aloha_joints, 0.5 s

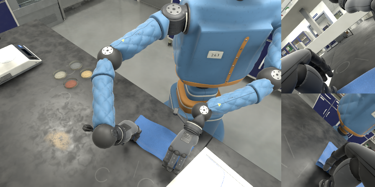R joints 86 57 -85 63 112 -109 -136, 482 -462 27, 0 0 -100, -80 60 0, 21, tips 17 28 124, 25 65 125, 6 65 125, -14 66 121. L joints 76 -23 -93 51 1 -40 78, 594 -306 35, 43 -32 -85, -68 50 -53, 20, tips 17 -28 124, 25 -65 125, 6 -65 124, -14 -66 121. Torso joints 262. Camera 870 -415 738, -66 2 -75, 4 100 -1
[1.333, -0.396, -1.617, 0.883, 0.022, -0.692, 1.367, 0.21, 0.017, -0.028, 0.124, 0.025, -0.065, 0.125, 0.006, -0.065, 0.124, -0.014, -0.066, 0.121, 1.509, 1.002, -1.484, 1.093, 1.949, -1.896, -2.368, 0.22, 0.017, 0.028, 0.124, 0.025, 0.065, 0.125, 0.006, 0.065, 0.125, -0.014, 0.066, 0.121, 0.262]

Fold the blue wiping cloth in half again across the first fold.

[1.438, -0.300, -1.592, 1.102, 0.265, -0.870, 1.264, 0.62, 0.017, -0.009, 0.124, 0.027, -0.085, 0.125, 0.006, -0.085, 0.124, -0.016, -0.085, 0.121, 1.519, 1.077, -1.428, 1.171, 2.049, -1.813, -2.074, 0.38, 0.017, 0.021, 0.124, 0.026, 0.073, 0.125, 0.006, 0.073, 0.125, -0.015, 0.073, 0.121, 0.262]
